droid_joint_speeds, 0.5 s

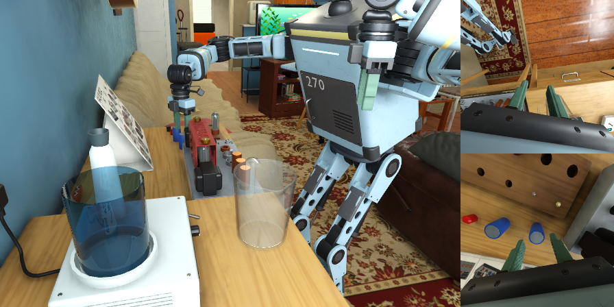R joints 105 52 -97 94 -95 78 -158, 518 -316 86, 0 0 -100, -35 94 0, 50. L joints 129 78 -78 127 -68 111 -162, 331 362 333, 0 0 -100, 57 82 0, 38. Torso joints 450. Base. Camera 869 819 496, -41 -82 -40, -90 44 1

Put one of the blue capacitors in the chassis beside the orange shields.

[-0.11, -0.02, -0.02, -0.07, -0.06, -0.11, -0.02, 0.54, 0.00, 0.00, 0.00, 0.00, 0.00, 0.00, 0.00, 0.65, 0.000, 0.000, 0.000, 0.000]
